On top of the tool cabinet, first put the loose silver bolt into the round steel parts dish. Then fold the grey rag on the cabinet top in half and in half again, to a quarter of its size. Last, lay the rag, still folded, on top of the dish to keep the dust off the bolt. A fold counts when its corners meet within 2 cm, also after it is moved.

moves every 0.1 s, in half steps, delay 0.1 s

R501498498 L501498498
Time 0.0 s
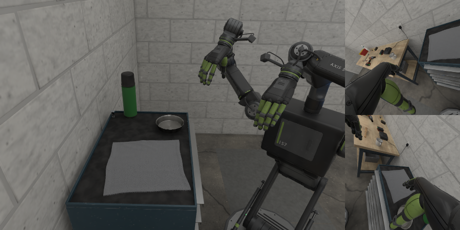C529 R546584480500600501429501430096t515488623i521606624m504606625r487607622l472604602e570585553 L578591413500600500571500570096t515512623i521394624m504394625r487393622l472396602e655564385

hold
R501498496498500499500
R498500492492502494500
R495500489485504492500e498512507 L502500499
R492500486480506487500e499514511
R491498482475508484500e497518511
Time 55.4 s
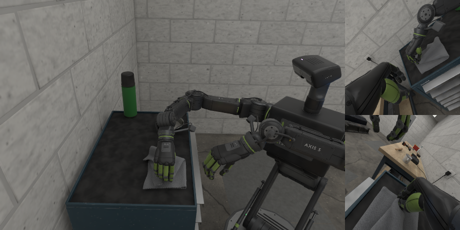C529 R499657409500598480500480402000t512541624i521553626m503554626r488547621l472549609e528623510 L537631390483599500599517501026t515474624i521433625m504432625r487432622l473431610e639600360

R490452515498500501500
R487442518
R485446519
R473456514
R460472507
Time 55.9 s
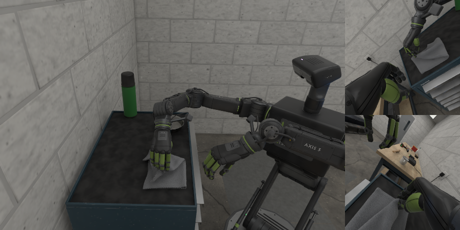C529 R495645413500598479500479402000t512541624i521553626m503554626r488547621l472549609e528621510 L537631390483599500599517501026t515474624i521433625m504432625r487432622l473431610e639600361

R464498498500500500500e499492473
R476518488e497504474
R496530485e499514488
R516536483e497516497
R526534488e501514510
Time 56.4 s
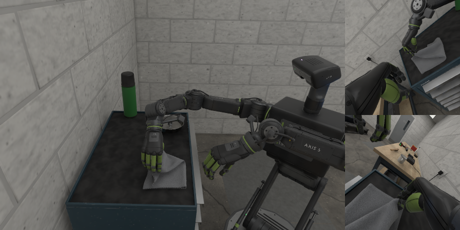C529 R488649410500598479500479402000t512541624i521553626m503554626r488547621l472549609e527620505 L537631390483599500599517501026t515474624i521433625m504432625r487432622l473431610e639600361

R529528492
R527524494
R525520493
R516512498
R508502500
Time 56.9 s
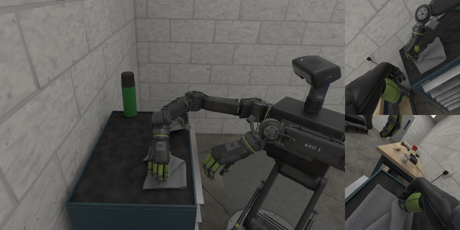C529 R495656408500598479500479402000t512541624i521553626m503554626r488547621l472549609e527623508 L537631390483599500599517501026t515474624i521433625m504432625r487432622l473431610e639600361

hold
hold
R506470513
R506444529
R507430538
R507432540
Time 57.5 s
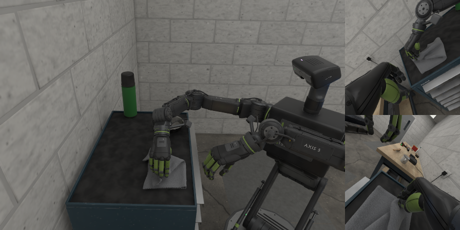C529 R495651411500598479500479402000t512541624i521553626m503554626r488547621l472549609e528622510 L537631390483599500599517501026t515474624i521433625m504432625r487432622l473431610e639600361

R504436543502500501500e508474521
R499440546504500501500
R497442549504500499500
R494448545504500499500
R479470527
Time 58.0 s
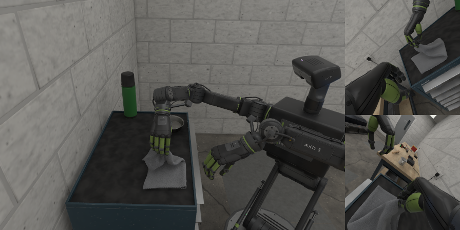C529 R495635423500598481500481402000t512541624i521553626m503554626r488547621l472549609e530616516 L537631390483599500599517501026t515474624i521433625m504432625r487432622l473431610e639600361

R468494503
R478524475498500501500
R496542455
R507550450498500501500
R513550451496500501500
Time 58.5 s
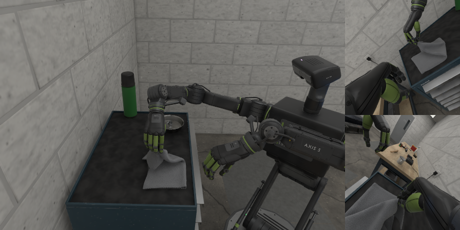C529 R489636422500598481500481402000t512541624i521553626m503554626r488547621l472549609e529617512 L537631390483599500599517501026t515474624i521433625m504432625r487432622l473431610e639600361

R520552459e494516487
R524550466e499510496
R526546474e496516495
R525540478e496518495
R522534481e499510498
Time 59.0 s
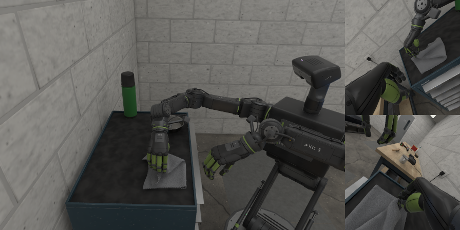C529 R494650411500598479500479402000t512541624i521553626m503554626r488547621l472549609e528621509 L537631390483599500599517501026t515474624i521433625m504432625r487432622l473431610e639600361

R518528484e499506496
R512514490e499506496
hold
hold
R504496501
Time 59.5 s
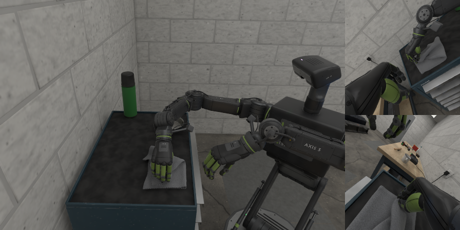C529 R497657408500598479500479402000t512541624i521553626m503554626r488547621l472549609e528623509 L537630390483599500599517501026t515474624i521433625m504432625r487432622l473431610e639600361

hold
hold
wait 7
R504468515
R505440532
R508426541
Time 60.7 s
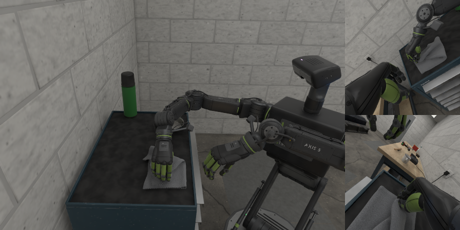C529 R497654409500598479500479402000t512541624i521553626m503554626r488547621l472549609e528622510 L537631390483599500599517501026t515474624i521433625m504432625r487432622l473431610e639600361

R509430545502500499500
R507434548504500499500
R507440552
R508444558504500499500
R509448562506500500500
